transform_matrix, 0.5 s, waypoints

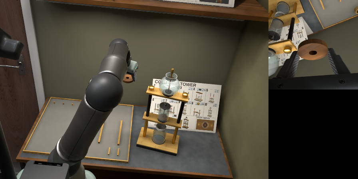R 467 -193 1245, 46 -19 -87, 38 92 1, 57. Base. Camera -553 -210 1910, 81 -2 -59, 4 -100 8
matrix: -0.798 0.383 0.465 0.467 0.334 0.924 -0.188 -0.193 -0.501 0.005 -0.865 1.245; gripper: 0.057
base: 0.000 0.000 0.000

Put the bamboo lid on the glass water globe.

matrix: -0.762 0.474 0.442 0.467 0.411 0.881 -0.236 -0.261 -0.501 0.002 -0.866 1.310; gripper: 0.051
